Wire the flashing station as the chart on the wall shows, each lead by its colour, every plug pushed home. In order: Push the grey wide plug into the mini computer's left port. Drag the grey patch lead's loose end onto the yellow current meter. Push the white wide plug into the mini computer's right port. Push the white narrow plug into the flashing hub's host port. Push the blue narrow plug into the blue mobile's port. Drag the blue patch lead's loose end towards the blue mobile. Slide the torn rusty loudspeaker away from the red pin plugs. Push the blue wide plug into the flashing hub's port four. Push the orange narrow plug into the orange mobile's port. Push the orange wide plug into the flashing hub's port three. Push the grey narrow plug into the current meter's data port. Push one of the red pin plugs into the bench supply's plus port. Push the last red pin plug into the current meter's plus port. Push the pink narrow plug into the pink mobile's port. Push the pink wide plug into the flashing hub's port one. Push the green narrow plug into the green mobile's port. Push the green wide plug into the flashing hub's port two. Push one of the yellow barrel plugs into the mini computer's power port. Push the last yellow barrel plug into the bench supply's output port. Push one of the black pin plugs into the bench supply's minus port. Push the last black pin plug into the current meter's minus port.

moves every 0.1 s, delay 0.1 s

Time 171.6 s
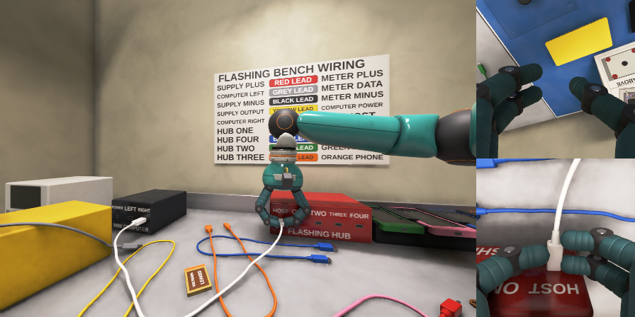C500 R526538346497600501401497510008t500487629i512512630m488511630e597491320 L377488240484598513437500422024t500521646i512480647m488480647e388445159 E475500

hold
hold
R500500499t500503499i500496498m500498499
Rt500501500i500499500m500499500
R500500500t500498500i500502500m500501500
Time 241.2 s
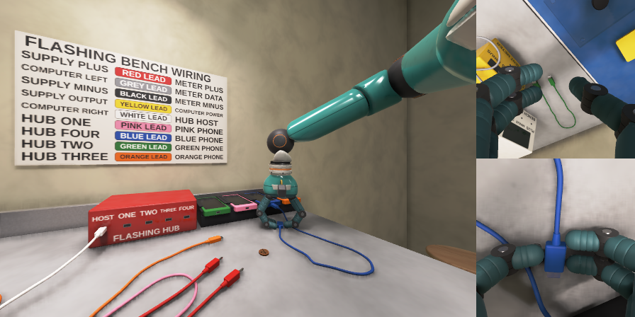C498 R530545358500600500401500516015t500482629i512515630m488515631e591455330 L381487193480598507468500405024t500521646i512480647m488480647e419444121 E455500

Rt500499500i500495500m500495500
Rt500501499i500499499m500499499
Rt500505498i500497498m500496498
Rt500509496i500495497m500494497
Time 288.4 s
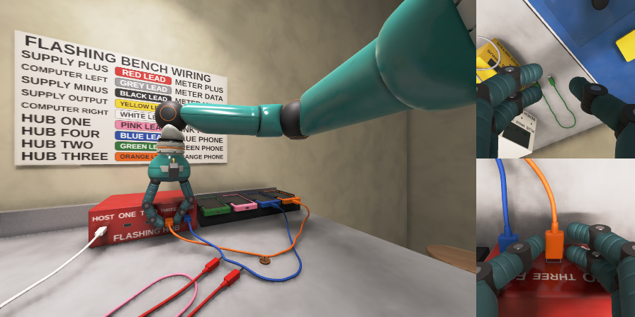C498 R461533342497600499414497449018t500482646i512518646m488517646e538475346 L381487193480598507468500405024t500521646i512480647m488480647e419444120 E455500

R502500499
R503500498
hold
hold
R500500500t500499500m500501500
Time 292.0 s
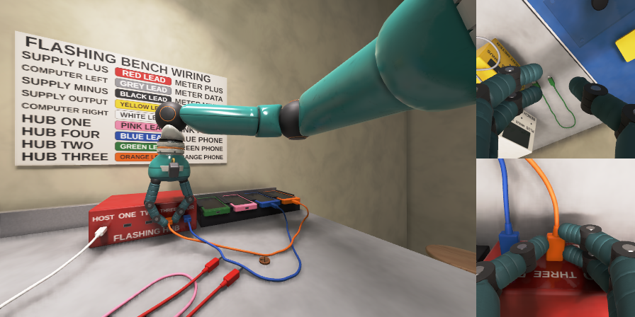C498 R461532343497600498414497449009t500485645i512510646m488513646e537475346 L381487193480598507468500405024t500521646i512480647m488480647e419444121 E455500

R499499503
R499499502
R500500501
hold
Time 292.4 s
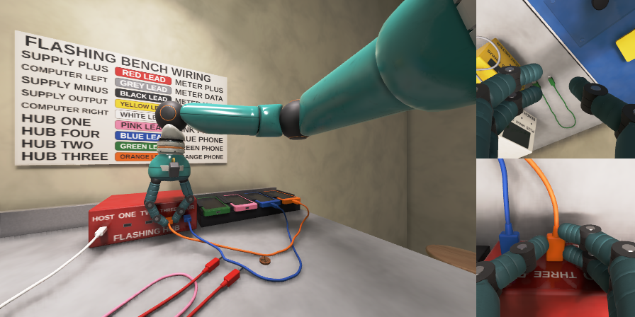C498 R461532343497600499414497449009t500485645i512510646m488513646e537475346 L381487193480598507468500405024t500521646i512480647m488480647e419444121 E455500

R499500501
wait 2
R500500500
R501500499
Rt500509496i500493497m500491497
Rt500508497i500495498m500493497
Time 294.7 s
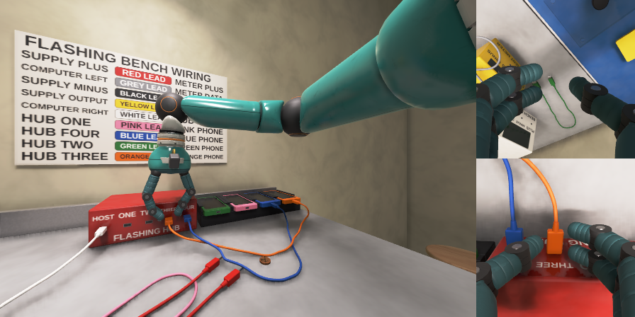C498 R461527342497600499414497449021t500480646i512519647m488519646e538473346 L381487193480598507468500405024t500521646i512480647m488480647e419444120 E455500

R503477494
R502489497
hold
hold
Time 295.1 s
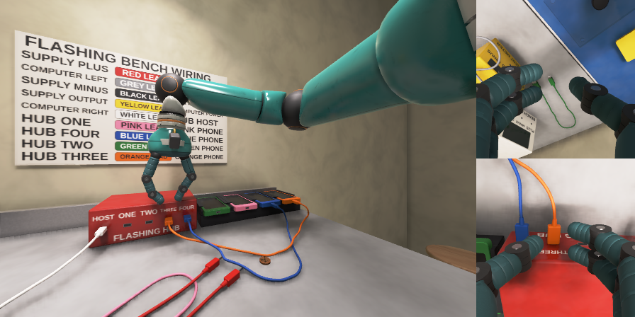C498 R463518339497600499414497449021t500480646i512519647m488519646e538469346 L381487193480598507468500405024t500521646i512480647m488480647e419444121 E455500

E502500
E516500
E542500
E575500
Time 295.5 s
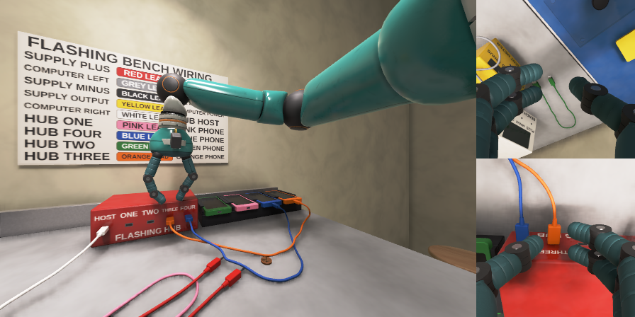C498 R463518340497600499413497450021t500480646i512519647m488519646e539469346 L381487194480598507467500406024t500521646i512480647m488480647e419444121 E457500

E606500
E629500
E643500
E644500
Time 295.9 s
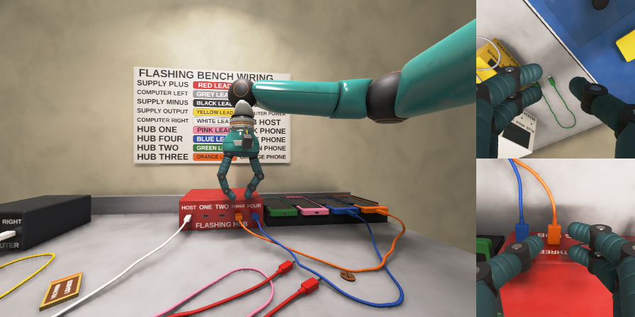C499 R501519345497600500402497482021t500480646i512519647m488519646e574470325 L375487235484598513438500422024t500521646i512480647m488480647e386444154 E479500

E634500
E612500
E581500
hold
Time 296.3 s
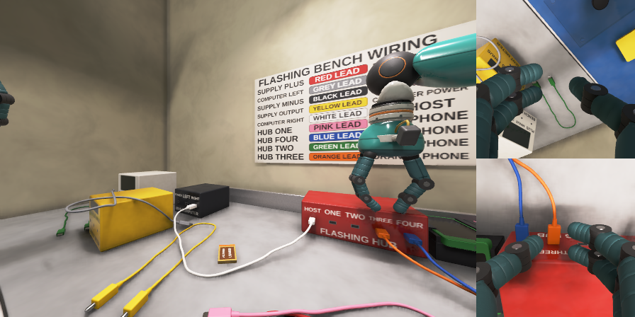C500 R568521324498600502409497540021t500480646i512519647m488519646e618472266 L402489304494598520404500471024t500521646i512480647m488480647e365446231 E513500

hold
hold
hold
hold
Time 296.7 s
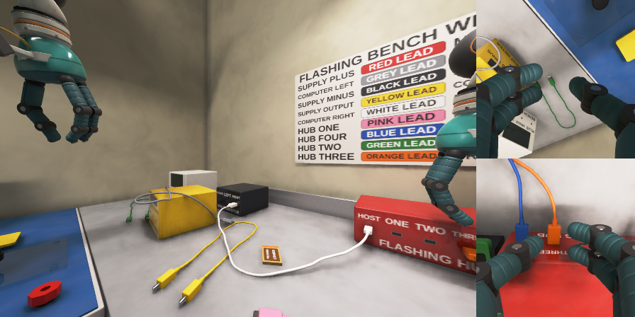C500 R588521307498600503419497559021t500480646i512519647m488519646e624471240 L422489323498598521400500492024t500521646i512480647m488480647e370446259 E522500

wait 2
Lt500501500i500499500m500499500
Lt500511504i500489503m500489503
Lt500529505i500475504m500475504
Lt500544502i500458502m500458502
Lt500541497i500457497m500457497
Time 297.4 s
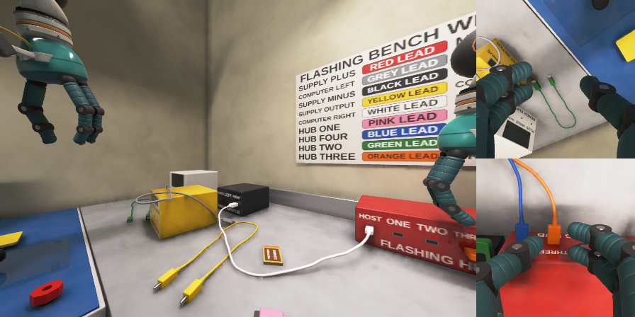C500 R588521306498600503419497559021t500480646i512519647m488519646e624471239 L422489323498598521400500492071t500546651i512458651m488458651e370446259 E522500

Lt500528495
Lt500514496i500483496m500483496
Lt500505498
Lt500503499
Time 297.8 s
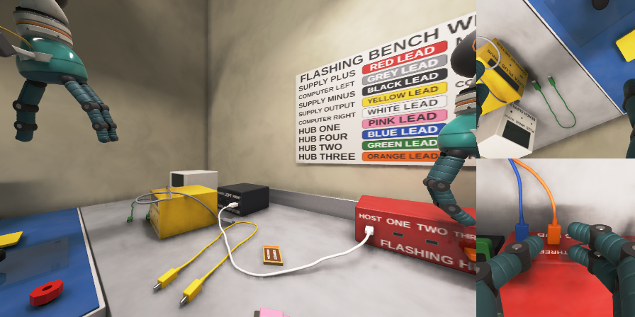C500 R588521306498600503419497559021t500480646i512519647m488519646e624471239 L422489323498598521400500492126t500573646i512428647m488428647e370446259 E522500

R499498499 L501500501t500495500i500506500m500506500
R499493496 L502501504499499500500t500488500i500512500m500512500
R499486492 L505503510498497500500
R499476486e504485490 L511505517497494499500t500491499i500510499m500510499
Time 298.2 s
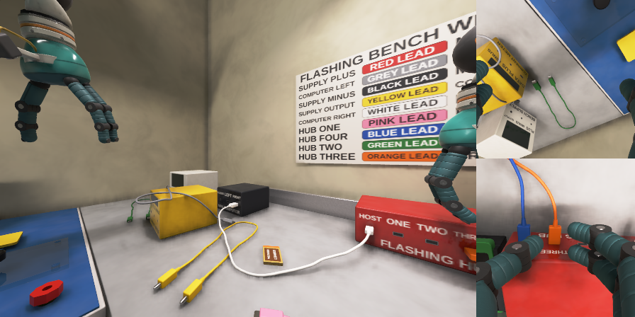C500 R588517304498600503419497559021t500480646i512519647m488519646e625470238 L423489325498598519400500490110t500564646i512437647m488437647e371446263 E522500

R500469480 L516506523496492499500t500494499i500510499m500510499
R505469474 L519506528495490499500t500495500i500511500m500511500
R511474469 L521506530494489498500t500494500i500512500m500512500
R519481464 L522508532494489498500t500493500i500512498m500513498
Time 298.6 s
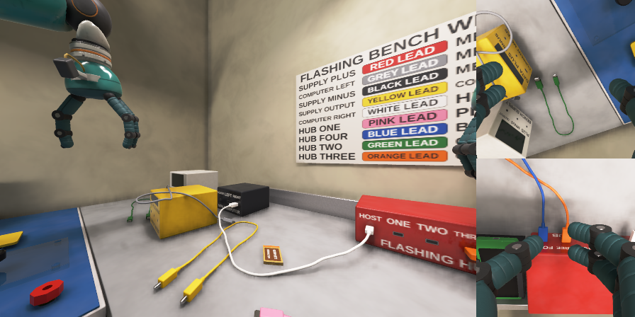C500 R589506295498600503419497559021t500480646i512519647m488519646e627464232 L430492335498599512402501478094t500558646i512447647m488447647e375448276 E522500

R524487461499500500500 L521509532494489499500t500492500i500512494m500512494
R525490460 L521509530495490499500t500492500i500513488m500513488
R525491462499501500500 L520508527496491499500t500492499i500513486m500512486
R525490462 L518509524497493499500t500492496i500511490m500511490
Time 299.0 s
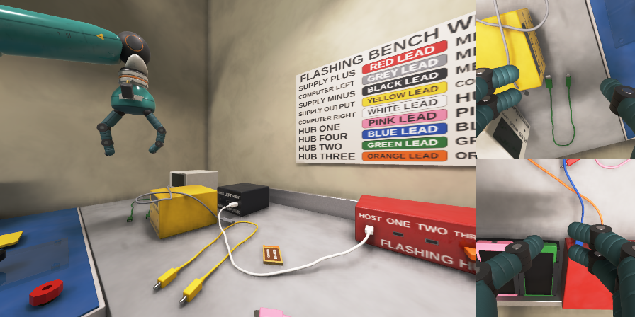C500 R601500276499600503420497560021t500480646i512519647m488519646e632458209 L440496349499600502408500461065t500548646i512466636m488466636e387456299 E522500

R525490461498500500500 L516511520498495499500t500491492i500510495m500510495
R525489461 L514513517499497500500t500490488i500509498m500509498
R525489462499500499500 L511514514500499500500t500488487i500506499m500506499e512504511
R525489463499501499500 L510516513t500490491i500506500m500505500
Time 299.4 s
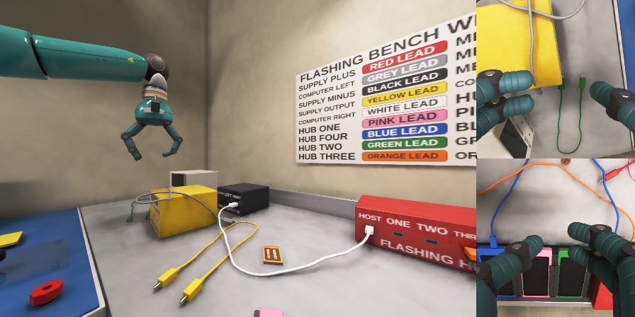C500 R611495261499600501420498560021t500480646i512519647m488519646e631453193 L446500357500600499410499457044t500537636i512476631m488476631e393459305 E522500

R524489463 L509515511t500492495i500505500m500505500
R524489465 L509513510t500494499
R522490469 L508511508t500495500m500503500
R516493478e490496480 L506508506t500492500
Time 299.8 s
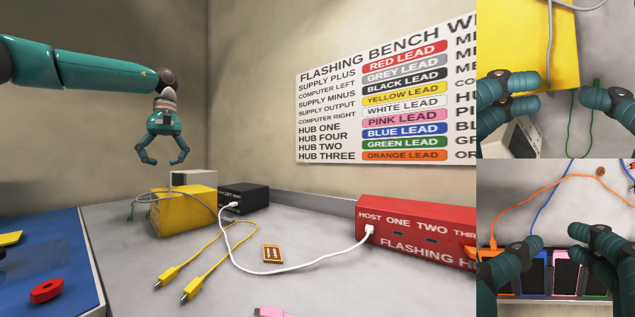C500 R621490246499600501420499560021t500480646i512519647m488519646e624446173 L450506361500600500410500457029t500527629i512481631m488481631e397461309 E522500

R509497487 L504505503t500495500i500501500
R504499494499500499500 L501503502t500495500
Lt500500499i500502499m500502499
Lt500501500i500501500m500501500
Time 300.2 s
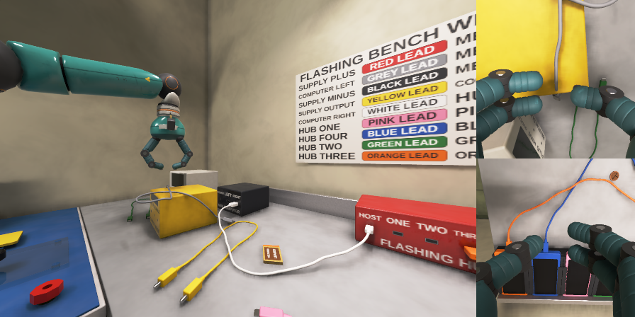C500 R625489240500600500420500560021t500480646i512519647m488519646e621445167 L451508363500600500410500457021t500520629i512482631m488482631e399462311 E522500

Lt500499500i500499500m500499500
Li500499500m500499500
hold
L500506500
L499515501
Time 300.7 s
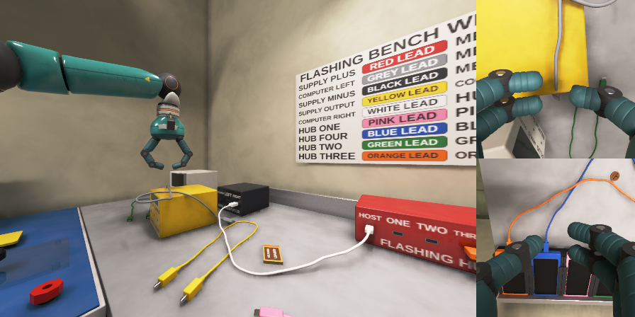C500 R625489240500600500420500561021t500480646i512519647m488519646e621445167 L451509363500600500410500457021t500519629i512482630m488482630e399462311 E522500

L498523503
L498527505
L498524504
L498519503
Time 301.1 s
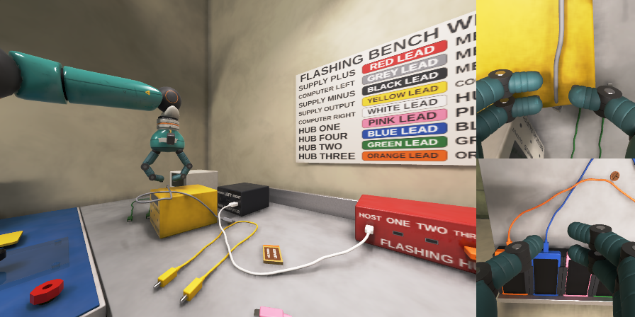C500 R625489240500600500420500561021t500480646i512519647m488519646e621445167 L451519364500600500410500457021t500519629i512482630m488482630e398465311 E522500

L498514502
L500509501
L500505500
Li500500501
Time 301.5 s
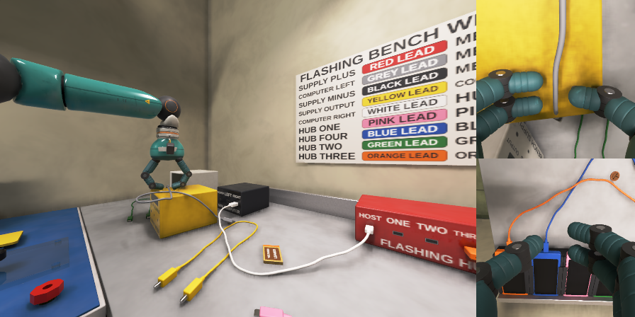C500 R625489240500600500420500561021t500480646i512519647m488519646e621445167 L450523365500600500410500457020t500519629i512482630m488482630e398467311 E522500

Lt500500501m500500501
hold
Lt500499501i500501501m500501501
L500501500t500496501i500504501m500504501
L500499500
L500498500t500496500i500505500m500505500
Lt500496500i500505500m500505500
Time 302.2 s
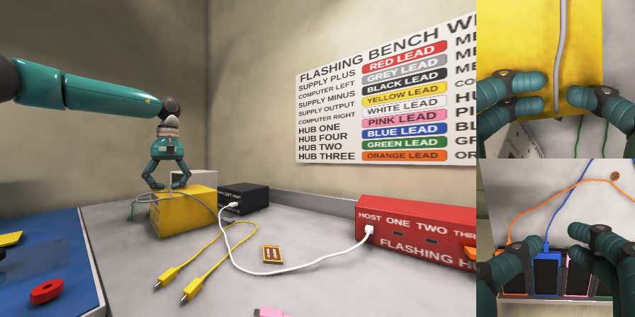C500 R625489240500600500420500561021t500480646i512519647m488519646e621445167 L450523365500600500410500457015t500516630i512485631m488485631e398467311 E522500

Li500505500m500505500
Lt500497500i500505500m500505500
Lt500496500i500505500m500505500
Lt500496500i500505500m500505500
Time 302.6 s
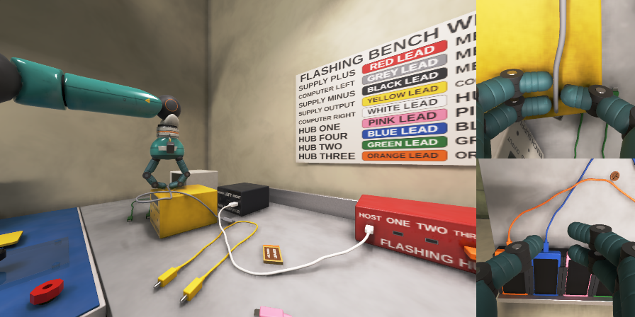C500 R625489240500600500420500561021t500480646i512519647m488519646e621445167 L450523365500600500410500457004t500512630i512491631m488491631e398467311 E522500

Lt500496500i500505500m500505500
Lt500495500i500506500m500506500
Lt500495499i500506499m500506499
Lt500498498i500502498m500502498
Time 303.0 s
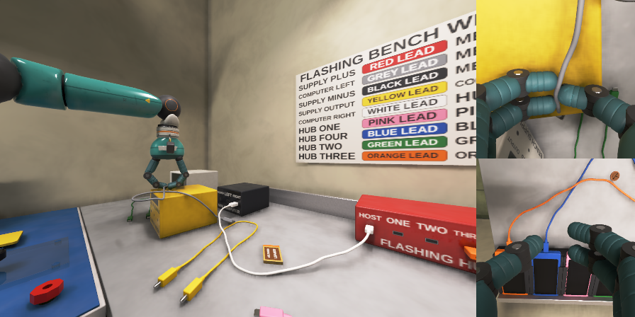C500 R625489240500600500420500561021t500480646i512519647m488519646e621445167 L450522365500600500410500457000t500510631i512494632m488494632e398467311 E522500

Lt500494496i500505497m500505497
Lt500491494i500508495m500507495
L499500501t500490494i500509495m500508495
L497498504
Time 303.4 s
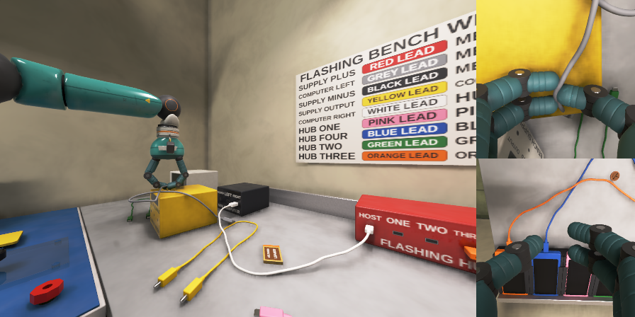C500 R625489240500600500420500561021t500480646i512519647m488519646e621445167 L450522365500600500410500457000t500509630i512495632m488495631e398467311 E522500

L495496507
L494493509
L494491510
L495488508
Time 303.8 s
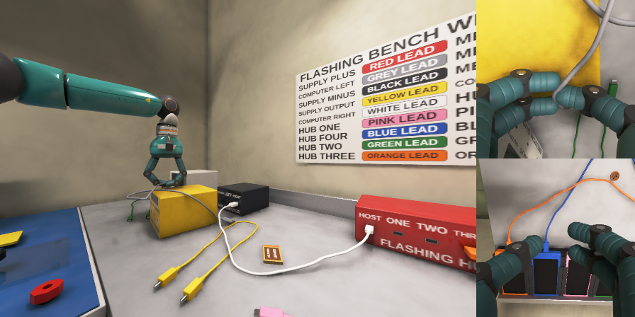C500 R625489240500600500420500561021t500480646i512519647m488519646e621445167 L448521368500600500410500457000t500508630i512496631m488496631e399467311 E522500

L497487505
L498486502
L499485499
L499483499
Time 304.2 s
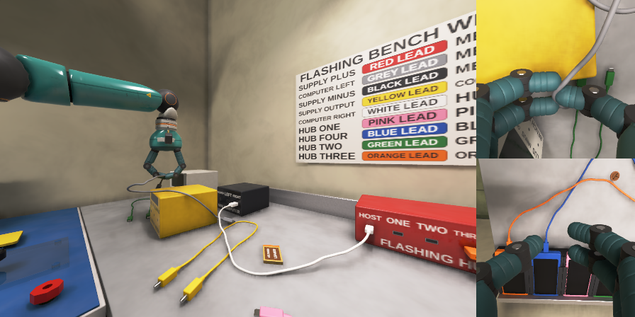C500 R625489240500600500420500561021t500480646i512519647m488519646e621445167 L447514370500600500410500457000t500508630i512496631m488496631e400465312 E522500

L500485500
L500491500
hold
hold
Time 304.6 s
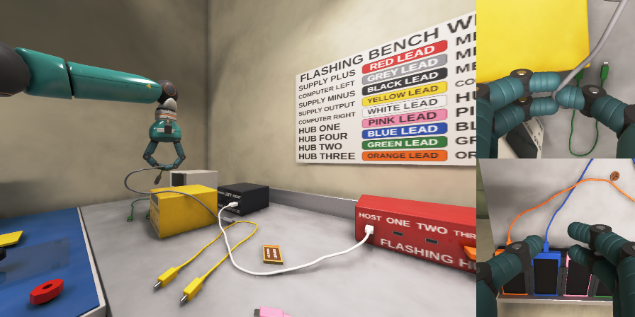C500 R625489240500600500420500561021t500480646i512519647m488519646e621445167 L447509370500600500410500457000t500508630i512496631m488496631e400464312 E522500

hold
hold
hold
hold
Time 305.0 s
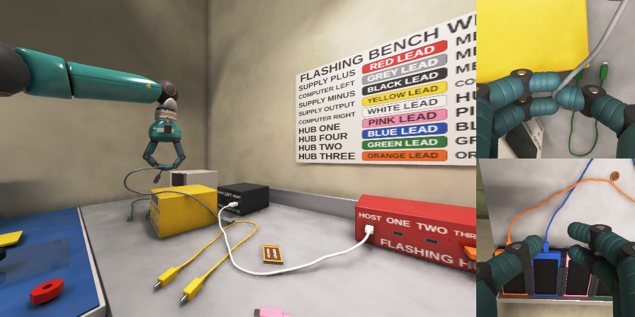C500 R625489240500600500420500561021t500480646i512519647m488519646e621445167 L446509370500600500410500457000t500508630i512496631m488496631e400464312 E522500

L499500500
hold
hold
L501500500500501500500
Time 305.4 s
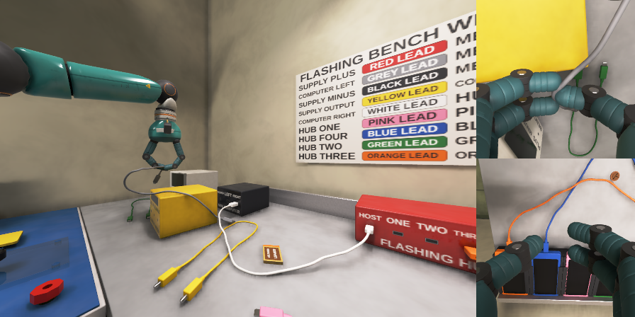C500 R625489240500600500420500561021t500480646i512519647m488519646e621445167 L446509370500600500410500457000t500508630i512496631m488496631e400464312 E522500

L503498500500505500500
L506496500500509500500
L508495499500514500500
L510494498500517500500
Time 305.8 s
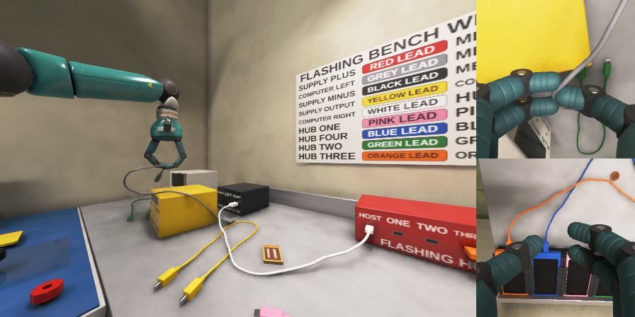C500 R625489240500600500420500561021t500480646i512519647m488519646e621445167 L448508370500600500406500466000t500508630i512496631m488496631e401463312 E522500

L511496498500518500500
L512498497500518501500
L512499497500518501500
L512500498500518500500
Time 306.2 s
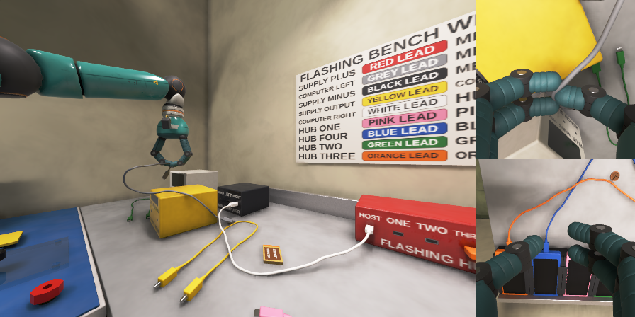C500 R625489240500600500420500561021t500480646i512519647m488519646e621445167 L453507368499600500400499496000t500508630i512496631m488496631e404464314 E522500

L511501499500518500500
L510501499500518500500
L510501499500518500500
L510502499500518500500
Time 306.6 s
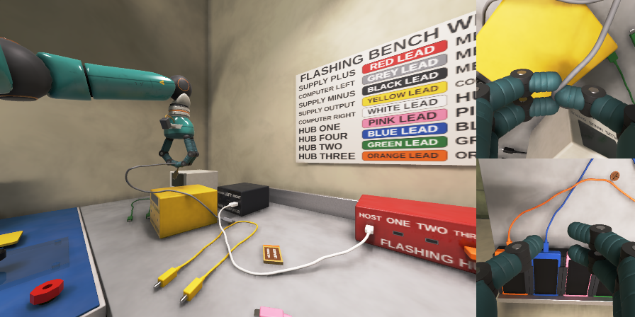C500 R625489240500600500420500561021t500480646i512519647m488519646e621445167 L458507368499600500403499524000t500508629i512496631m488496630e407464316 E522500

L510502498500518500500
L509502497500516499500
L507506496500510500500e501499500
L504509495500505500500
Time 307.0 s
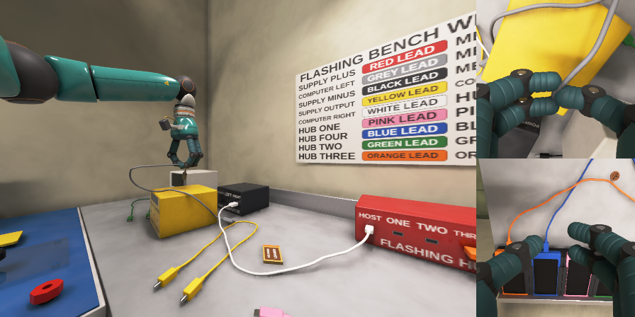C500 R625489240500600500420500561021t500480646i512519647m488519646e621445167 L462508367500600500410500544000t500508629i512496631m488496630e408465316 E522500

L502511493
L500513492
L500511493
L500510494
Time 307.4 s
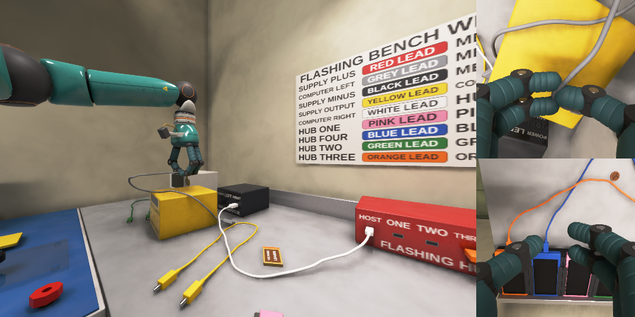C500 R625490240500600500420500560021t500480646i512519647m488519646e621445167 L462515363499600500411499546000t500508629i512496631m488496630e406467315 E522500

L500510495
L500510494
L500508495i500507496
L501505497
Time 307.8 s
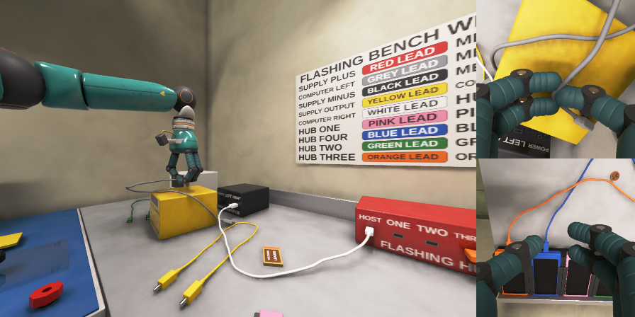C500 R625490240500600500420500561021t500480646i512519647m488519646e621445167 L462518361499600500411499546000t500508629i512496631m488496630e404468315 E522500

hold
hold
hold
L499501498500500498500
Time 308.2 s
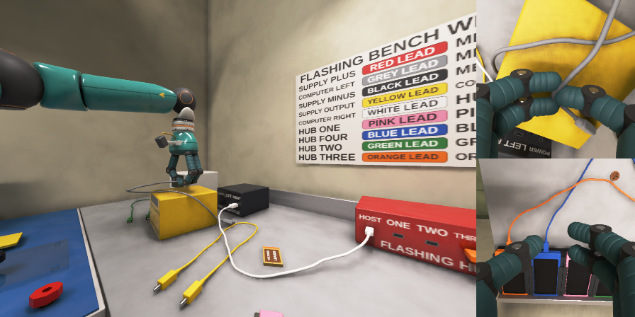C500 R625490240500600500420500561021t500480646i512519647m488519646e621445167 L463519361500600500411499546000t500508629i512496631m488496630e404468314 E522500

L498502497501500495500
L497502497501500493500
L496502497501500492500
L496503496502500492500
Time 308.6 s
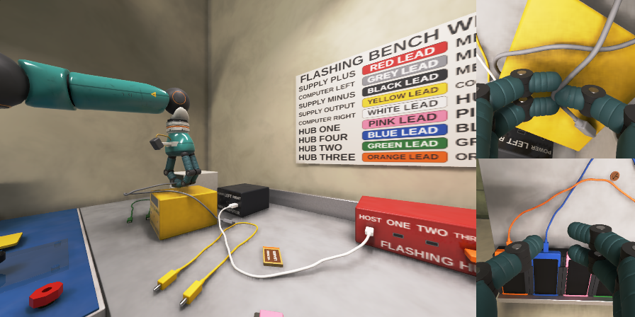C500 R625490240500600500420500561021t500480646i512519647m488519646e621445167 L462520359507600502411506546000t500508629i512496631m488496630e400468312 E522500

L496502496502500493500
L497501497502500493500
L497502498501500494500
L498501499
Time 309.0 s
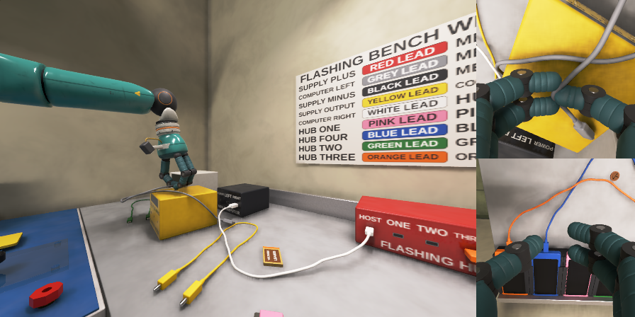C500 R625490240500600500420500561021t500480646i512519647m488519646e621445167 L461521358518598505412514546000t500507629i512496631m488496630e394468307 E522500

L500500499500500499500
hold
L500500500
hold
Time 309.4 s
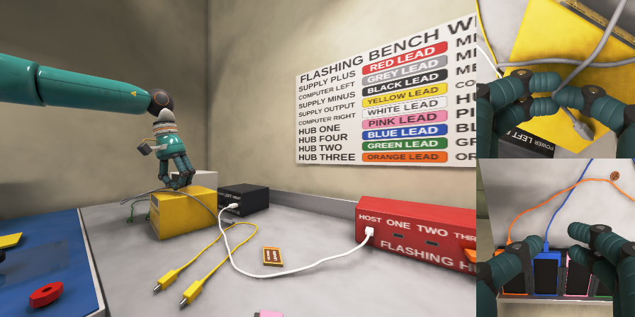C500 R625490240500600500420500561021t500480646i512519647m488519646e621445167 L460521358520598505413515546000t500507629i512496631m488496630e392467306 E522500

Lt500496497i500503497m500503498
Lt500502499i500496499m500496500
Lt500506500i500492500m500492500
Li500491500m500491500
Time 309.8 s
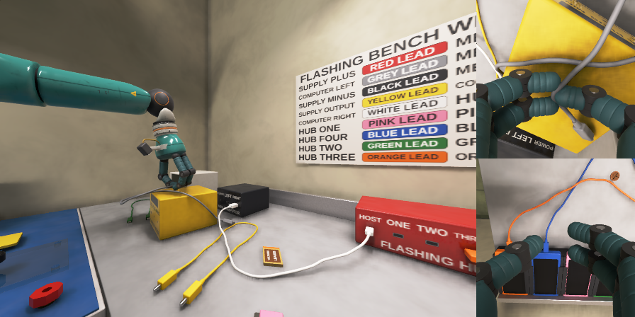C500 R625490240500600500420500561021t500480646i512519647m488519646e621445167 L460521358519598505413515546000t500508629i512495630m488495630e392467306 E522500

Lt500506501i500492500m500492501
Lt500502500i500496500m500496500
Li500499500m500499500
Li500501500
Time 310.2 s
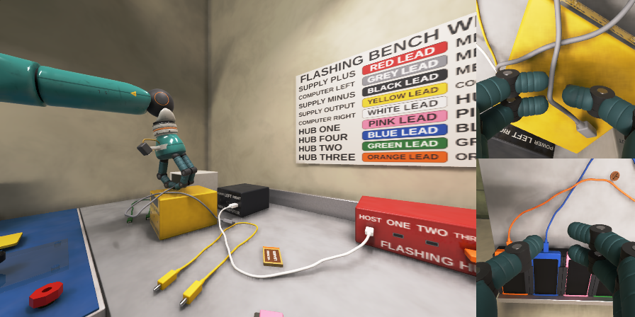C500 R625490240500600500420500561021t500480646i512519647m488519646e621445167 L460521358519598505413515546010t500514629i512486630m488487630e392467306 E522500

Lm500501500
hold
hold
L500499503498497503500t500506500i500494500m500494500
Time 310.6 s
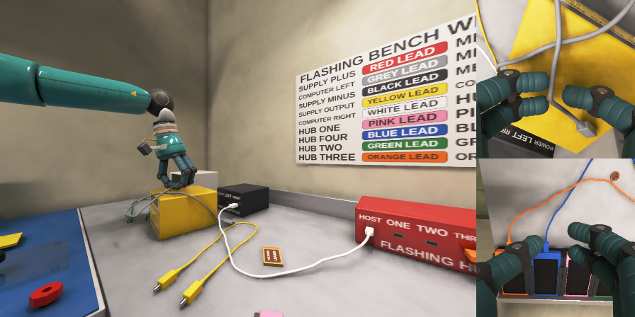C500 R625490240500600500420500561021t500480646i512519647m488519646e621445167 L460521358519598505413515546009t500514629i512487630m488487630e392467306 E522500

L500497507496493507500
L500496510495490509500
L500496511495489511500
L500496511494489510500
